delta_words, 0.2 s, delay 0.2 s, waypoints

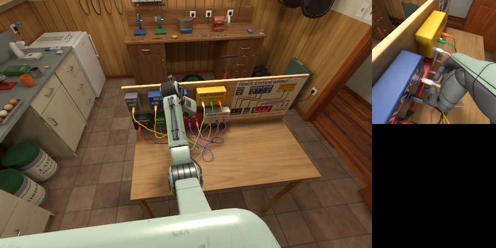R -21 634 664, -33 87 38, 94 31 12, 8, tips 22 37 128, 24 76 131, 8 52 89, -13 48 79. Base. Head 83 48. Camera 890, 0 74 67, 100 0 0

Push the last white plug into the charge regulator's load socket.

R right 0 tipaway 0 open 1t500500500i500500500m500500500r500500500 B501500500
